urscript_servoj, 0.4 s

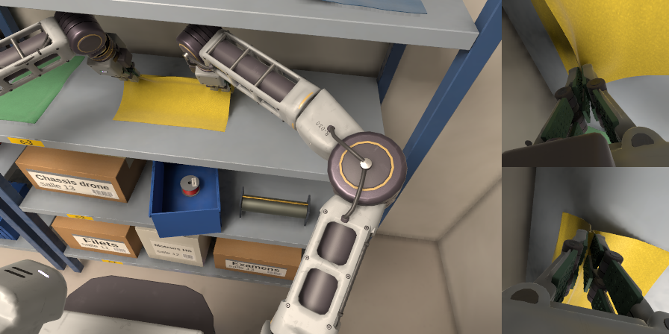R joints 121 23 -107 80 -88 74 -33, 721 -70 463, 52 -2 -85, -85 0 -52, 8. L joints 111 39 -92 87 82 -81 -42, 719 175 462, 52 0 -85, -85 1 -52, 3. Torso joints 193. Camera 12 -230 1032, 62 6 -78, 13 -99 3
servoj([2.1176, 0.4077, -1.8635, 1.3966, -1.5331, 1.2923, -0.5842]) # right
rq_move(238) # right
servoj([1.9291, 0.6769, -1.5971, 1.5190, 1.4259, -1.4110, -0.7272]) # left
rq_move(248) # left
set_torso([0.193])

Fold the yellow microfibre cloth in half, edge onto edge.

servoj([2.1785, 0.4414, -1.9060, 1.4977, -1.7860, 1.1366, -0.4327]) # right
rq_move(246) # right
servoj([1.9646, 0.7248, -1.6164, 1.6111, 1.2048, -1.2364, -0.6221]) # left
rq_move(243) # left
